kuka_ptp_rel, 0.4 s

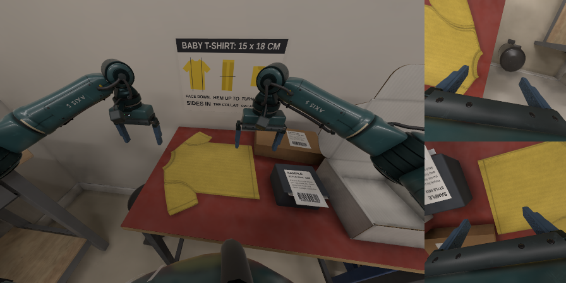R joints 85 23 -68 88 -97 109 -117, 492 -88 124, 2 0 -100, 0 100 0, 110. L joints 82 54 -64 98 -93 110 -137, 471 292 129, 1 0 -100, -1 100 0, 107. Torso joints 280. Base. Head 7 38. Camera 116 11 421, 78 9 -61, 12 -99 0

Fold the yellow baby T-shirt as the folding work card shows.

R: PTP_REL {A1 4.84, A2 4.67, A3 -7.49, A4 14.15, A5 1.03, A6 -7.14, A7 10.19}
R: GRIP(86.4)
L: PTP_REL {A1 4.10, A2 3.63, A3 -6.04, A4 14.95, A5 3.58, A6 -4.95, A7 17.61}
L: GRIP(87.8)
SET_torso({t1 -1.2})
